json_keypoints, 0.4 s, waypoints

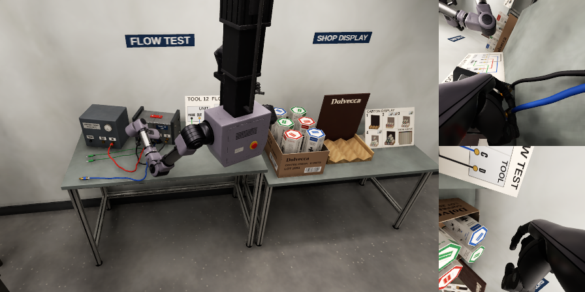R 302 -396 373, -33 -88 -35, 94 -25 -24, 13, tips 16 27 109, 23 66 110, 5 43 74, -11 40 66, -27 38 60. L 548 253 42, 39 -24 -89, 30 95 -13, 1, tips 14 -33 109, 21 -54 110, 5 -45 65, -12 -42 57, -28 -39 52. Base. Camera -1033 732 1191, 69 -42 -59, -50 -86 3
{"right": {"points": [341.3, -291.1, 414.3, 286.5, -392.3, 376.5, 317.5, -400.7, 368.6], "thumb": [15.7, 26.5, 108.6], "index": [22.6, 65.9, 109.6], "middle": [5.0, 43.4, 74.1], "ring": [-11.3, 39.9, 66.0], "little": [-27.1, 38.0, 59.8]}, "left": {"points": [502.1, 282.3, 148.6, 551.6, 263.2, 40.4, 545.4, 243.4, 43.2], "thumb": [14.2, -33.3, 108.8], "index": [21.5, -54.0, 110.1], "middle": [5.0, -44.6, 64.8], "ring": [-11.7, -42.1, 57.3], "little": [-27.5, -39.3, 52.3]}, "base": [0.0, 0.0, 0.000]}

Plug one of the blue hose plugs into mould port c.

{"right": {"points": [341.5, -291.1, 414.7, 286.8, -392.3, 376.8, 317.6, -400.6, 369.0], "thumb": [15.7, 27.0, 108.9], "index": [22.7, 65.9, 109.6], "ring": [-11.3, 39.9, 65.9], "little": [-27.4, 37.9, 59.9]}, "left": {"points": [504.8, 281.7, 148.5, 554.0, 261.6, 40.5, 548.1, 242.7, 43.1], "thumb": [16.2, -39.2, 106.7], "index": [21.5, -48.9, 107.9], "middle": [5.0, -43.6, 66.6], "ring": [-11.6, -42.0, 59.2], "little": [-27.7, -38.9, 53.7]}}
